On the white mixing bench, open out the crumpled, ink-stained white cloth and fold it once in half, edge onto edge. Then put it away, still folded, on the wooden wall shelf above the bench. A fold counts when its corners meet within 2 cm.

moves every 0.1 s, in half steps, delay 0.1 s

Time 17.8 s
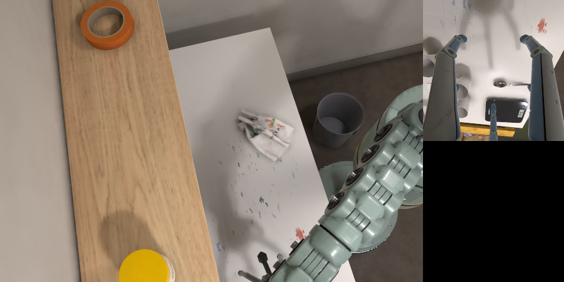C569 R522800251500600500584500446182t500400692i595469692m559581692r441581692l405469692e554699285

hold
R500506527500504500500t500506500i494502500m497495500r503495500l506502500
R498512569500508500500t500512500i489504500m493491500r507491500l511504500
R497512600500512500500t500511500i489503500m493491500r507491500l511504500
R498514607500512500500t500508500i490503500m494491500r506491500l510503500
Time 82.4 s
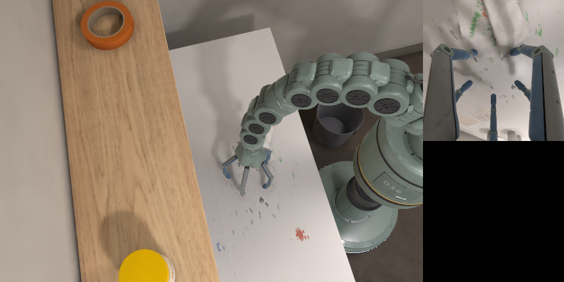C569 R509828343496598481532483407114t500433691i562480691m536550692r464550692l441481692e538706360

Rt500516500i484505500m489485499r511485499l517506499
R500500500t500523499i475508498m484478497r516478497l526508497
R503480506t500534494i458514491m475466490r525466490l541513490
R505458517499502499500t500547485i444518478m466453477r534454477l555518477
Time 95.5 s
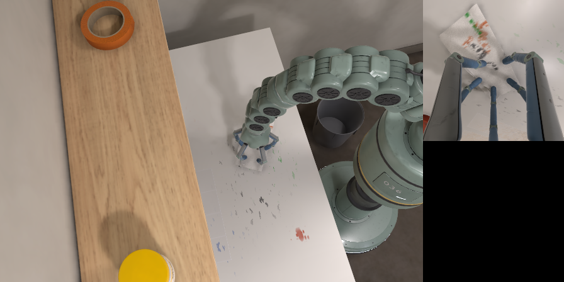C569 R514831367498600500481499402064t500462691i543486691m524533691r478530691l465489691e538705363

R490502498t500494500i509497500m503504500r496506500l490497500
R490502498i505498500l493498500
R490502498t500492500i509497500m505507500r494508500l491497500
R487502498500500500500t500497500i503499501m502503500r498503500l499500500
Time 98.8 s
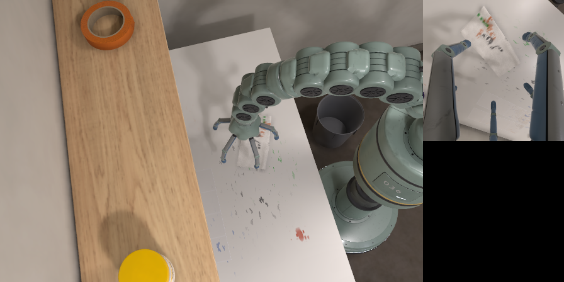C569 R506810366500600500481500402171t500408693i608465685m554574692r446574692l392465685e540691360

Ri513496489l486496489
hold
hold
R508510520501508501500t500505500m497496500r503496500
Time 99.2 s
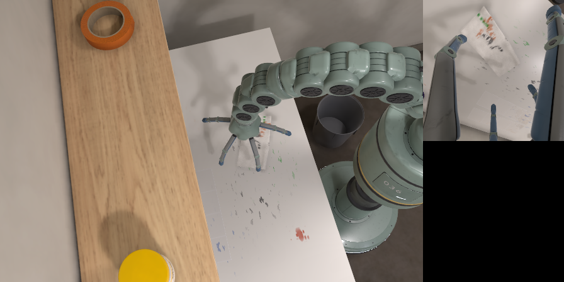C569 R506810366499600500481500402182t500400692i637455666m559581691r441581691l361455665e540691360

R517520542501514504500t500511500i501500500m494491500r506491500
R522526551500516506500t500512500m493490500r507490500
R520526549500514506500t500509500m493490500r507490500
R520526549500514506500t500506500m493490500r507490500
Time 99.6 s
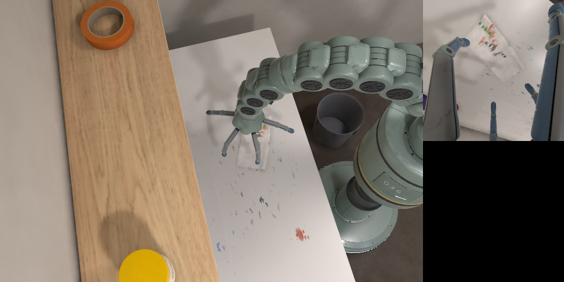C569 R509814374497600500472499404163t500412692i639455665m551571691r448571691l361455665e542693367

R519524550501516507500t500505500m493490500r507490500
R522524551501516507500t500506500m493490500r507490500
R520526549501516504500t500507500m493490500r507490500
R519526550501516504500t500508500m493490500r507490500
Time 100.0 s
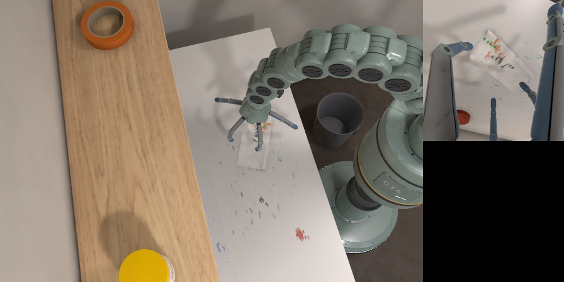C569 R513819384492600501461497408137t500420692i638455665m542558691r458558691l361455665e545696376

R518522546503514506500t500508499m493490500r507490500
R512514527501508504500t500509500m493490500r507490500
R507506510t500509500m493490500r507490500
Rt500510500m493490500r507490500
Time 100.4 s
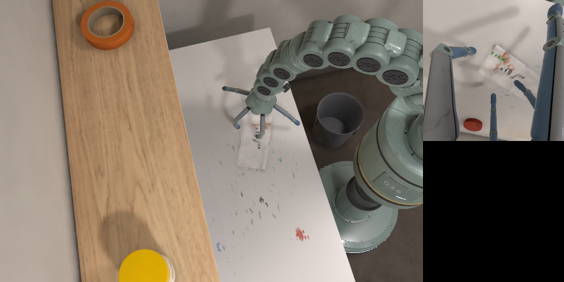C569 R516823392489599502454497411112t500430691i638455665m534547691r466547691l361455665e547698382

Rt500510500m493490500r507490500
Rt500510500m493490500r507490500
Rt500510500m493490500r507490500
Rt500512500m493490500r507490500
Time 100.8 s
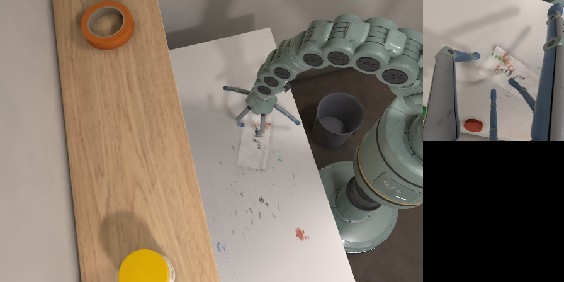C569 R516823392490599502454497411079t500444692i638455665m524533691r476533691l361455665e547698382

Rt500512500m493491500r507490500
Rt500512500m497496500r503496500
Rt500512500m498497500r502497500
Rt500512500
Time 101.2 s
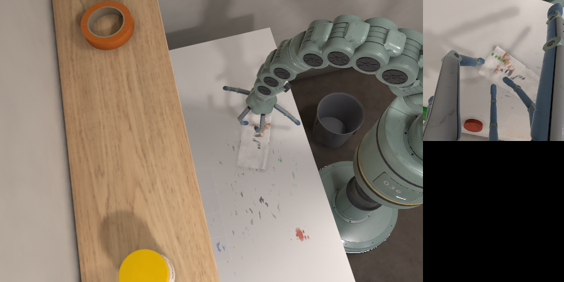C569 R516823392490599502454497411053t500460692i638455665m517524691r483524691l361455665e547698382

Rt500503499m498497499r502497499l501500501
Rt500515495i494502505m491487495r509487495l506502505
R500502500t500504500i499500500m500500501r500499500l501500500
R499518499t500511497i498501502m496494498r504494498l502501502
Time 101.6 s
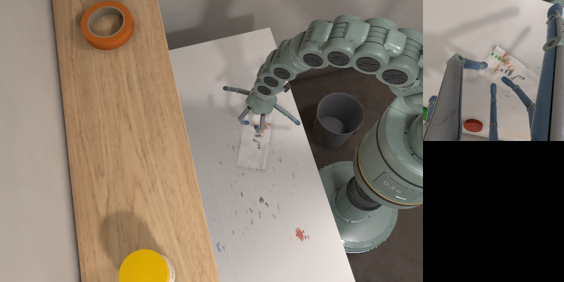C569 R516823392490599502454497411030t500475689i635456668m512516689r488516689l365456668e547698382

R497534497t500496503i504499497m505507503r495507503l496499497
R497540497m503504501
R499534499
R499518501
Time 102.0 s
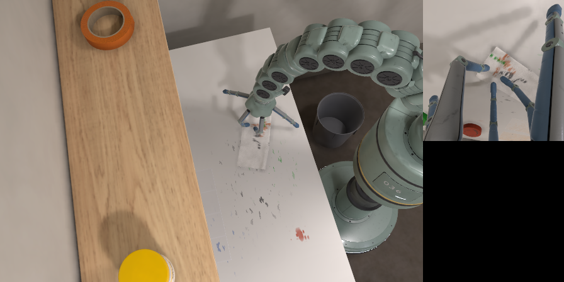C569 R516830391490600502454497411040t500473691i639455665m515521691r484521691l362455666e545705382

hold
hold
Rt500501500m500499500r501498499
Rt500507498i497501502m497495499r504494498l503501503
R500504500499500499500t500512496i493502507m494491497r507490496l508503507
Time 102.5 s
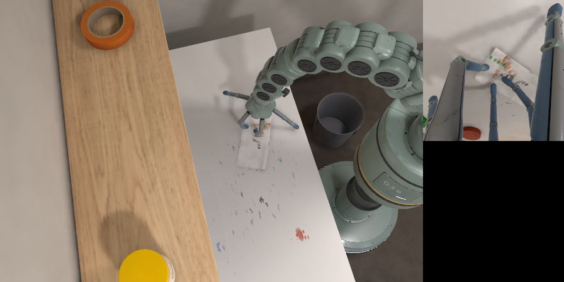C569 R516831391490599502454497411040t500474691i639455665m516522691r484522691l362455665e545705382

R500504500t500512496i491503508m493491497r507490497l509503508
Rt500509498i491503507m495493498r505493498l509503507
R500500500501500499500t500505499i491503507m496495499r503495499l509503507
R500500500500500497500t500504500i491503507m497496500r503496500l509503507
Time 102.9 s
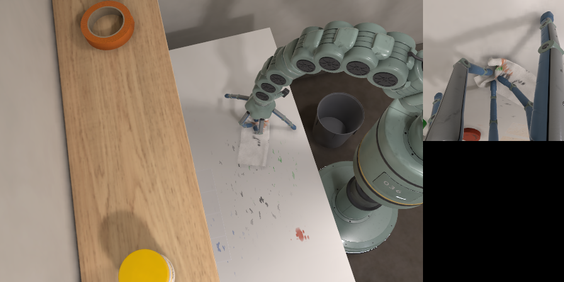C569 R516831391491600501454497411013t500489687i627459675m508511688r492510688l373459675e544706382

R500500500t500504500i490503506m497496500r503496500l510503506
Rt500504500i490503506l510503506
R503500500500500497500t500505499i491503506m497496499r503496499l508503505
Rt500504499i490503506m497496499r503496499l510503505
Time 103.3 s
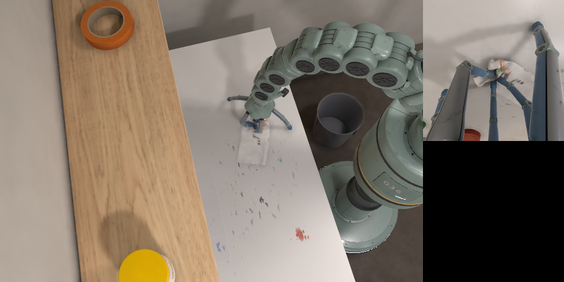C569 R516831391492600501454498411003t500493687i616462682m505507688r495507688l385463683e544706382

R501500499500500497500t500504499i491503505m497496499
Ri495502502r503496499l506502503
R501502499499500499500t500505499i495502502m497496499l504501502
Ri494502502r504495498l504501502
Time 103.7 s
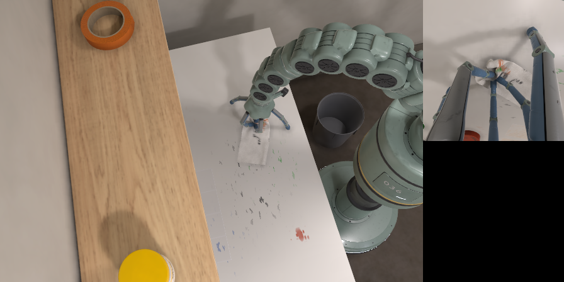C569 R517831391494600501454499411001t500494687i609465686m504506688r496506688l394466688e543706382

R503502500t500506498i494502503m497495498
R501502499501500499500t500506498r504494498
hold
R500500500m496494498
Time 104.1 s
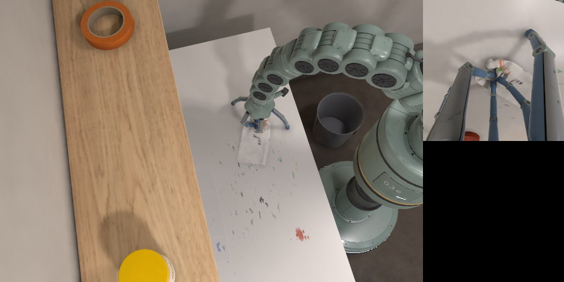C569 R517831391496600501454499411001t500494688i605466688m505506689r495506689l397467689e543706381

Rt500507497r505493497
R500498500
Rm495494497
Rt500508497
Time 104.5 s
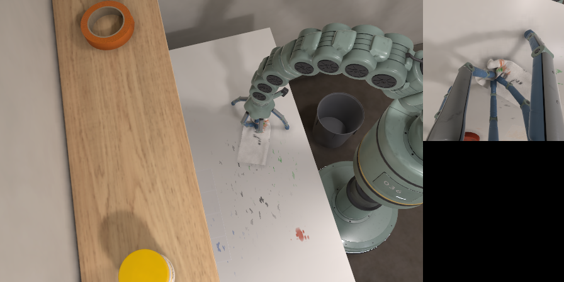C569 R517831391496600501454499411001t500494688i604466689m504506689r496506689l397467689e543705381

hold
Rr505493497
hold
Rm495493497
R499490496
R499472487r506492496
R498456480t500508497
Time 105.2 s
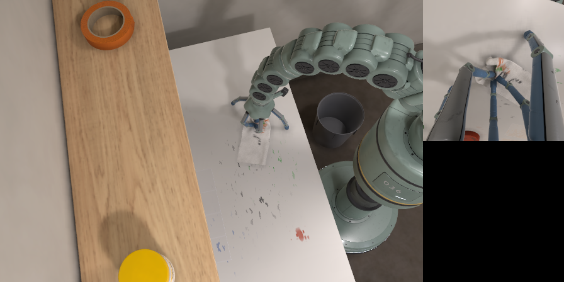C569 R517828390495600501454499411001t500494689i603466689m504506690r495506690l397467689e543703380

R497452479
R497454479
R497454476t500509496
R497462481
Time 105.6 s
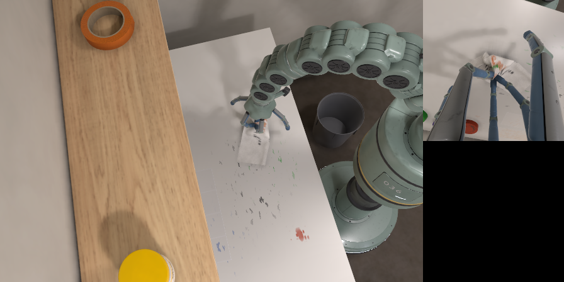C569 R517818385495600502454499411001t500495689i603467689m504506690r495506690l397467689e546695375

R498480491
hold
hold
hold
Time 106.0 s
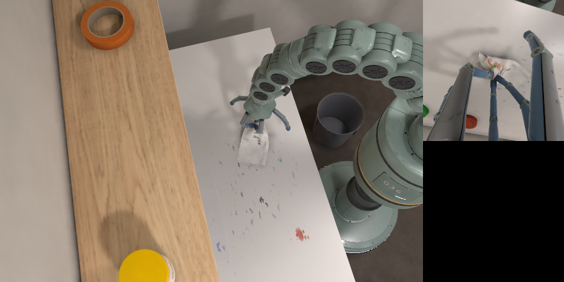C569 R516816384496600501454499411001t500495689i603467689m504506690r495506690l397467689e546693374

hold
R514512512
R526524520
R527532524
R520532519
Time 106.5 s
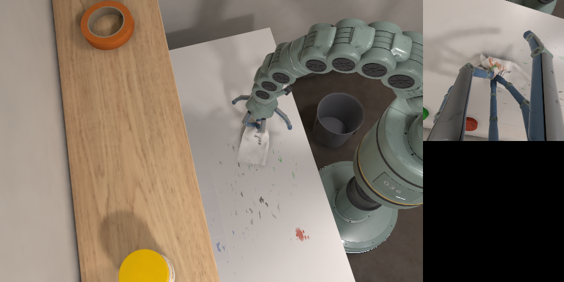C569 R519819387495600501454499411001t500495689i603467689m504506690r495506690l397467689e547695378

R508532517
R494532517
R485532516
R484530512
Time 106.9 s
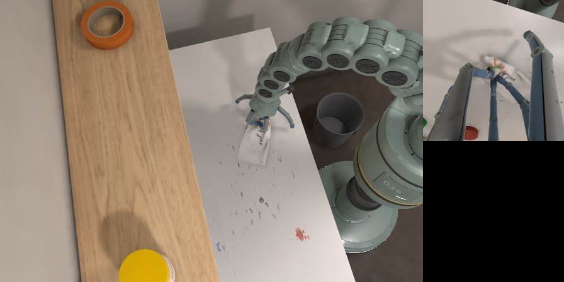C569 R520826390496600501454499411001t500495689i603467689m504506690r495506690l397467689e545701382

R488520508
hold
hold
hold
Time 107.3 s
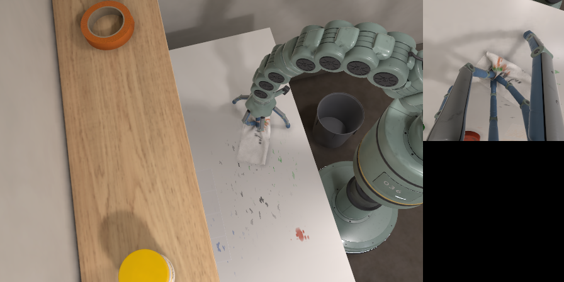C569 R518829392496600501454499411001t500495689i603467689m504506690r495506690l397467689e544704382

hold
R494506500
R490514501
R491512502
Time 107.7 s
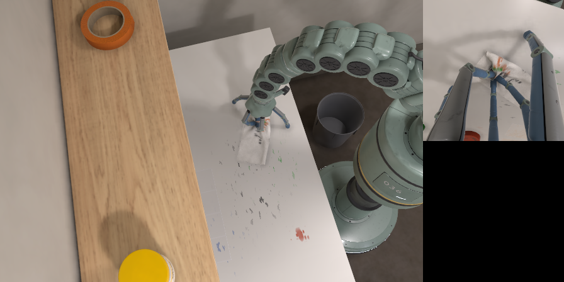C569 R518830392496600501454499411001t500495689i603467689m504506690r495506690l397467689e544704382

hold
hold
hold
R500502503t500510496m494492496r506491496
R500502506l499500500
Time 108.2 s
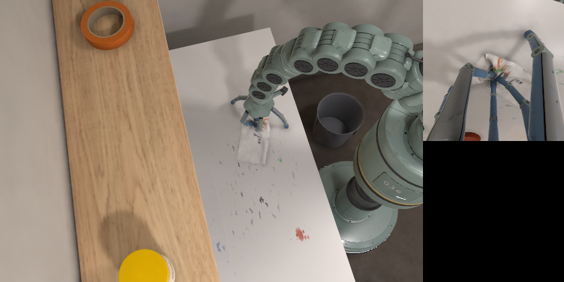C569 R517831392496600501454499411001t500494689i604466689m504506690r496506690l397467689e543706383

R500502508t500506497i507498496m496495497r504494497l491497495
R498502510t500498500i514496493m501501500r500500499l478493487
R500500508t500490502i527491482m505507502r495507501l475492485
R498500507t500492503i523493484m504506502r496505502l476492483
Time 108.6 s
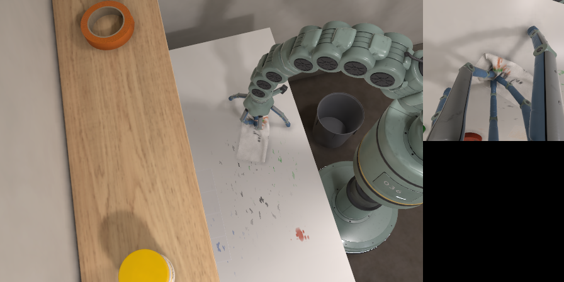C569 R517831394496600501454499411005t500492689i619461681m505507690r494508690l377460678e543706384

R498500507t500486503i518494486m507510502r494508502l485495487
R498502510t500491502i510497492m505507502r498503501l493498494
R498502510t500485501m508511501r494508500l495498495
R500502508t500490502m505507501r497504500
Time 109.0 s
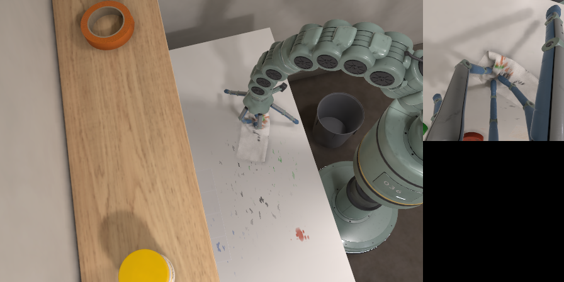C569 R516831396495600501454499411025t500481691i638455665m511515691r489515692l366456669e543706385

R498504507t500486501m508511501r495507500l495498495
R498504507r498503500
R500504508t500484501m509513500r495506500
R500504508t500489501m507510501r498503500
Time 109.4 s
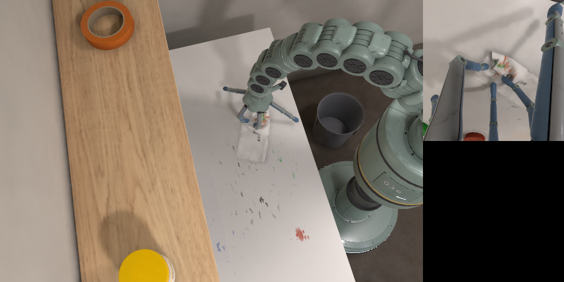C569 R516831398495600501454499411045t500469691i639455665m517524691r485521692l363456667e543707386

R500502508t500486500m509513500r495507500
R498502507t500490500m508511501r495506500
R498502507t500494500m508511500r494508500
R498502507t500501500m507510500r494509500
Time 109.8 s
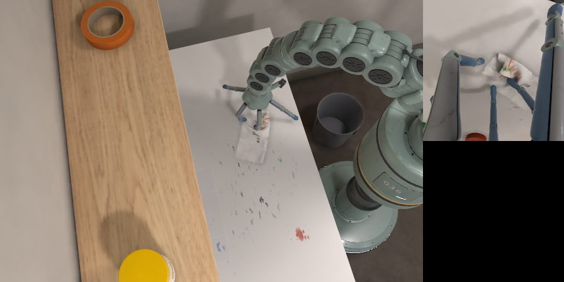C569 R516831399496600501454499411070t500455692i639455665m525535691r479529692l363456667e544707388

R500502508t500503500r496506500
R500502508t500503500m503504501r498502500
Rt500502500m501501501
Rm499498501
